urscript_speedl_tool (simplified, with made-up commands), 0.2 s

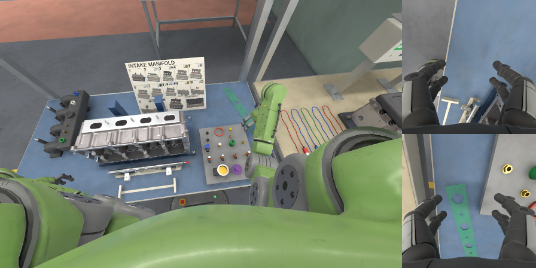R 298 699 409, 0 100 -2, -96 0 -29, 97, tips 18 -58 147, 18 55 147, -18 55 147, -18 -55 147. L -592 680 54, 0 100 0, -40 0 92, 88, tips 18 52 147, 18 -52 147, -18 -52 147, -18 52 147. Base. Camera 748, 0 89 45, 100 0 0

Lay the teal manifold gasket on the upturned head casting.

right: speedl(in_tool([-0.284, -0.024, 0.056, -0.04, 0.00, -0.22]), a=5)
right: rq_move(89)
right: set_thumb([0.000, 0.029, 0.001])
right: set_index([0.000, -0.032, 0.000])
right: set_middle([0.000, -0.032, 0.000])
right: set_ring([0.000, 0.032, 0.000])
left: speedl(in_tool([0.000, 0.000, 0.000, 0.00, 0.00, 0.00]), a=5)
left: rq_move(77)
left: set_thumb([0.000, 0.000, 0.000])
left: set_index([0.000, 0.000, 0.000])
left: set_middle([0.000, 0.000, 0.000])
left: set_ring([0.000, 0.000, 0.000])
set_base([0.000, 0.000, 0.00])
